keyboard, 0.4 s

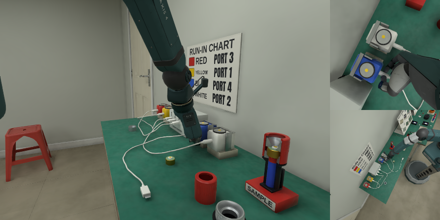R 91 216 608, 8 57 82, 25 78 -57, 4, tips 16 33 107, 18 59 108, 6 45 63. Base. Camera 1060, 0 21 98, 100 1 0

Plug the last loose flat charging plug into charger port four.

> z11 thumb 1 -5 -1 index 0 7 -1 middle 0 -1 9
